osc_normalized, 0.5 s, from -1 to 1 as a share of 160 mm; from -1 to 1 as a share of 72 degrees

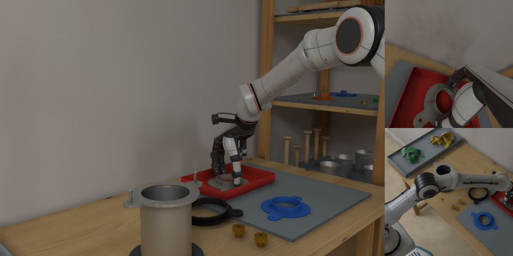R 836 -269 38, 0 -2 -100, 93 -36 1, 100, tips 21 3 177, 33 125 178, 9 124 178, -14 58 92, -31 57 83. Base. Camera 27 574 404, 74 -64 -18, -65 -76 0

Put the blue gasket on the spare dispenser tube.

[-0.402, 0.045, 0.309, 0.005, -0.001, -0.078, -0.33, 0.001, 0.041, 0.000, 0.000, -0.024, 0.000, 0.000, -0.017, 0.000, 0.000, 0.000, 0.000, 0.002, -0.003, 0.006, 0.000, 0.000, 0.000]
